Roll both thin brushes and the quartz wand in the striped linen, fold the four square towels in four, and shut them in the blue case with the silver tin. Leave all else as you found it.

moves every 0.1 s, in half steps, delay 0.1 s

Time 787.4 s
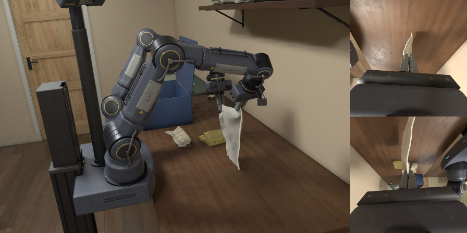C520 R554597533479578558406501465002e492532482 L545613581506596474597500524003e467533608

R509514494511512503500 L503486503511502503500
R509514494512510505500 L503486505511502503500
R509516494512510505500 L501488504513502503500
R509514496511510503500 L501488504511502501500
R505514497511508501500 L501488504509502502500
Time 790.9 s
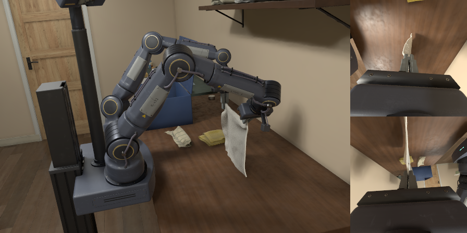C520 R561610531482566573402497478002e499538479 L549614584499600491598503521003e474535601

R516530504497500503500e527524516 L514530507499500504500
R516528504497502503500 L516528506
R518528506 L518526506500500502500
R520528505499500502500 L518526506500500502500
R522526505 L520526507499500502500
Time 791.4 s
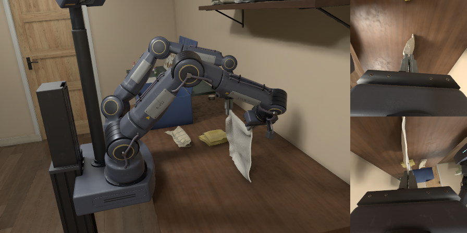C520 R565618532480567572402493479002e506544482 L554621585496599490597506521003e480541600

R520526505 L520526507
R520526505 L520526505
R520526505 L520526505
R522524505 L520526507
R522526505500500498500 L522526507501500498500
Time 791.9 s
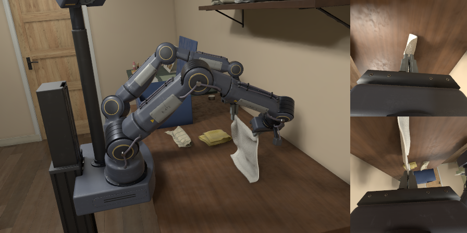C520 R572626533479567572403492479002e513551484 L560629586495599490597508522003e487548600

R522526505501502496500 L522524507501500496500
R522526505501502496500 L522524507500500494500
R522524507500500494500 L520524507500500494500
R524526506500500494500 L522526507502500493500
R524526506500500494500 L522526507502500493500
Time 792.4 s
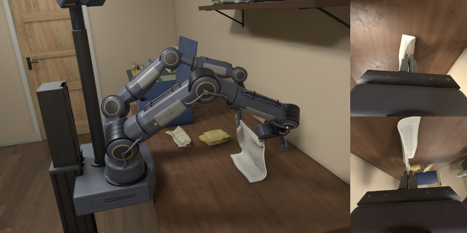C520 R578633535482567572402496478002e518558486 L567636588499600491598503522003e492554599

R522526505500500494500 L522526507500500494500
R522526505500502492500 L522526507500500494500
R522526505502502491500 L522526507502500491500
R522524505502500491500 L520526507503502489500
R518524506502500491500 L518524508502502491500
